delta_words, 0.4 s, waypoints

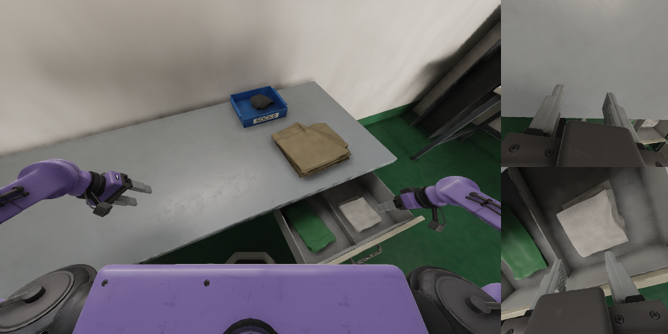R 541 639 221, -20 97 11, 98 18 12, 54. L -363 511 217, 32 93 20, 78 -37 50, 55. Base. Head 0 57. Camera 1456, 0 84 54, 100 0 0

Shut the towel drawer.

R left 15 up 16 near 69 tipaway 13 cw 25 tipleft 8 close 3 L up 1 B500500500
